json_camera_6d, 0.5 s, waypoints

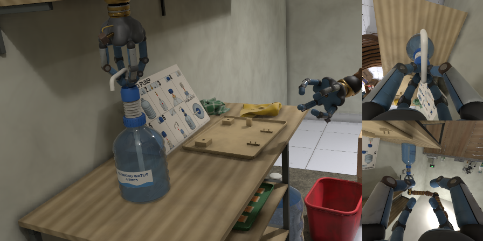R 461 -68 1453, -77 25 -58, 45 -44 -78, 60, tips 0 -40 179, 40 0 179, 0 39 179, -40 0 179. L -152 -117 1152, 7 91 41, -88 25 -41, 11, tips 0 16 178, 15 0 177, 0 -15 178, -15 0 178. Camera 615, -10 -94 -32
{"right": {"position": [0.461, -0.068, 1.453], "rotation": [0.452, 0.862, -0.230, 0.445, -0.441, -0.779], "gripper": 0.060, "thumb": [0.000, -0.040, 0.179], "index": [0.040, 0.000, 0.179], "middle": [0.000, 0.039, 0.179], "ring": [-0.040, 0.000, 0.179]}, "left": {"position": [-0.152, -0.117, 1.152], "rotation": [0.479, 0.327, -0.815, -0.875, 0.252, -0.413], "gripper": 0.011, "thumb": [0.000, 0.016, 0.178], "index": [0.015, 0.000, 0.177], "middle": [0.000, -0.015, 0.178], "ring": [-0.015, 0.000, 0.178]}}

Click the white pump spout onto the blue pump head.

{"right": {"position": [0.462, -0.068, 1.454], "rotation": [0.440, 0.866, -0.237, 0.441, -0.438, -0.783], "gripper": 0.060, "thumb": [0.000, -0.040, 0.179], "index": [0.040, 0.001, 0.179], "middle": [0.000, 0.039, 0.179], "ring": [-0.040, 0.000, 0.179]}, "left": {"position": [-0.152, -0.115, 1.153], "rotation": [0.479, 0.327, -0.815, -0.875, 0.252, -0.413], "gripper": 0.000, "thumb": [0.002, -0.008, 0.162], "index": [-0.020, 0.002, 0.151], "middle": [0.000, 0.015, 0.156], "ring": [0.017, 0.002, 0.154]}}
